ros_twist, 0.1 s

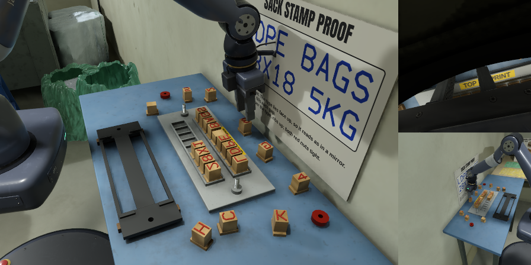R 612 51 67, 16 3 -99, 19 -98 0, 36. Camera 387 -552 460, 15 80 -59, 98 -18 -1

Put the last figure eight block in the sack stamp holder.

twist: {linear: {x: 0.006, y: -0.004, z: -0.003}, angular: {x: 0.02, y: 0.01, z: 0.07}}
gripper: {position: 0.036}
